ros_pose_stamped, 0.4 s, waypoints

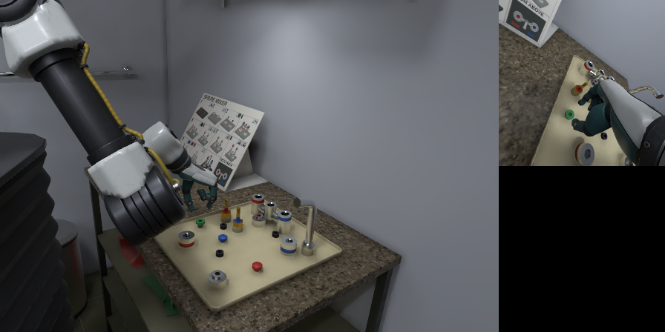R 278 -442 73, 0 0 -100, 31 -95 0, 20, tips 15 22 125, 15 71 126, 7 43 74, -10 40 66, -21 39 60. Base. Camera -567 -432 512, 92 -15 -36, -14 -99 5
pose: {position: {x: 0.2784, y: -0.4419, z: 0.0731}, orientation: {x: 0.987, y: 0.159, z: 0.002, w: 0.000}}
gripper: {position: 0.0198}
thumb: {thumb_x: 0.0149, thumb_y: 0.0225, thumb_z: 0.1245}
index: {index_x: 0.0148, index_y: 0.0713, index_z: 0.1257}
middle: {middle_x: 0.0065, middle_y: 0.0434, middle_z: 0.0741}
ring: {ring_x: -0.0102, ring_y: 0.0401, ring_z: 0.0663}
little: {little_x: -0.0214, little_y: 0.0393, little_z: 0.0598}
base: {forward: 0.0000, left: 0.0000, turn_left: 0.000}

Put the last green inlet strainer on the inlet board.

pose: {position: {x: 0.2809, y: -0.4407, z: 0.0277}, orientation: {x: 0.988, y: 0.155, z: 0.002, w: 0.000}}
gripper: {position: 0.0196}
thumb: {thumb_x: 0.0148, thumb_y: 0.0226, thumb_z: 0.1245}
index: {index_x: 0.0146, index_y: 0.0709, index_z: 0.1257}
middle: {middle_x: 0.0065, middle_y: 0.0435, middle_z: 0.0743}
ring: {ring_x: -0.0102, ring_y: 0.0401, ring_z: 0.0664}
little: {little_x: -0.0212, little_y: 0.0393, little_z: 0.0599}
base: {forward: 0.0000, left: 0.0000, turn_left: 0.001}
